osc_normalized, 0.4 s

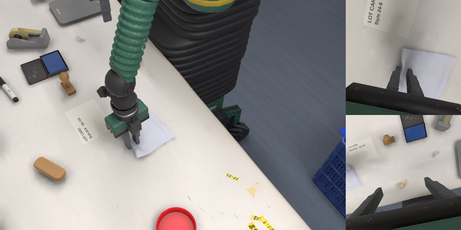R 374 73 247, 0 0 -100, 0 -100 0, 110. L 449 416 14, 0 1 -100, -99 -16 0, 17. Camera 598 934 837, -29 -53 -80, -87 49 0

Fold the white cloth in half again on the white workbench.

[0.000, 0.000, 0.000, 0.000, 0.000, 0.000, -1.00, -0.013, -0.002, 0.000, -0.005, -0.003, 0.006, 0.88]
